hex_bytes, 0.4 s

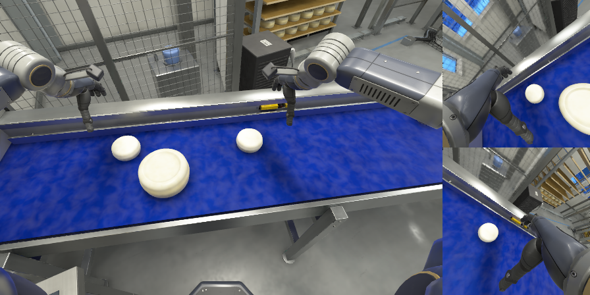R 179 422 490, 0 100 -2, -7 2 100, 96, tips 15 -31 112, 21 124 112, 4 125 114, -12 125 110, -29 120 89. L -358 421 464, 0 100 -2, 16 -2 -99, 96, tips 15 31 112, 21 -124 112, 4 -124 113, -13 -124 110, -29 -121 88. Base. Head 0 52. Camera 706, 0 78 62, 100 0 0

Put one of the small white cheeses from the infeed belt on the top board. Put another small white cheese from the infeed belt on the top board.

8788D59818028017E30008008008008008008008008008008008008008008008007D574A9857FE8007D400A800800800800800800800800800800800800800800800800800803800800
